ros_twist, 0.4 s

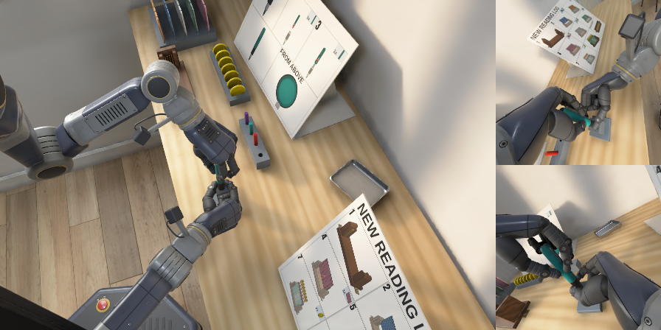R 404 270 848, -7 94 -34, 100 7 0, 3, tips 16 35 124, 16 60 126, 6 45 63, -10 43 56, -22 42 51. L 403 272 903, 0 -1 -100, -78 62 0, 8, tips 16 -37 123, 23 -57 124, 5 -62 125, -10 -41 57, -21 -40 52. Base. Camera 484 -205 1666, -1 54 -84, 100 -7 -6

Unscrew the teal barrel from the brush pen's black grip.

right_twist: {linear: {x: 0.000, y: -0.001, z: 0.000}, angular: {x: 0.00, y: 0.00, z: 0.00}}
right_gripper: {position: 0.000}
right_thumb: {thumb_x: 0.000, thumb_y: 0.000, thumb_z: 0.000}
right_index: {index_x: 0.000, index_y: 0.000, index_z: 0.000}
right_middle: {middle_x: 0.000, middle_y: 0.000, middle_z: 0.000}
right_ring: {ring_x: 0.000, ring_y: 0.000, ring_z: 0.000}
right_little: {little_x: 0.000, little_y: 0.000, little_z: 0.000}
left_twist: {linear: {x: 0.005, y: 0.001, z: 0.003}, angular: {x: 0.01, y: 0.00, z: 1.12}}
left_gripper: {position: 0.000}
left_thumb: {thumb_x: 0.003, thumb_y: -0.020, thumb_z: -0.009}
left_index: {index_x: -0.002, index_y: 0.009, index_z: -0.003}
left_middle: {middle_x: 0.000, middle_y: 0.007, middle_z: -0.004}
left_ring: {ring_x: -0.002, ring_y: -0.002, ring_z: -0.001}
left_little: {little_x: -0.001, little_y: -0.003, little_z: -0.002}
cmd_vel: {linear: {x: 0.000, y: 0.000}, angular: {z: 0.000}}
